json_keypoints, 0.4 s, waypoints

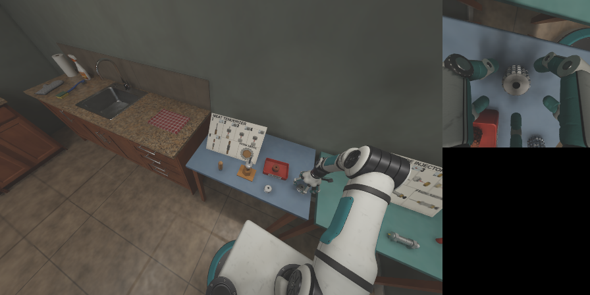R 638 -16 64, 0 0 -100, -82 57 0, 86, tips 0 -51 146, 49 -16 146, 30 41 146, -30 41 146, -49 -16 146. Base. Camera 7 227 982, 52 33 -79, 54 -84 0
{"arm": {"points": [638.6, -15.6, 183.6, 681.9, -45.7, 63.4, 594.5, 14.4, 63.7], "thumb": [0.0, -50.9, 146.3], "index": [48.9, -15.9, 146.2], "middle": [30.0, 41.1, 146.4], "ring": [-30.3, 41.2, 146.5], "little": [-48.8, -15.8, 146.3]}, "base": [0.0, 0.0, 0.000]}

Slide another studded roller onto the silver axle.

{"arm": {"points": [637.9, -15.3, 145.8, 667.9, -36.2, 25.7, 607.2, 5.5, 25.9], "thumb": [0.0, -33.2, 146.3], "index": [32.1, -10.9, 146.3], "middle": [19.3, 27.0, 146.4], "ring": [-19.4, 27.0, 146.5], "little": [-32.0, -10.4, 146.3]}}
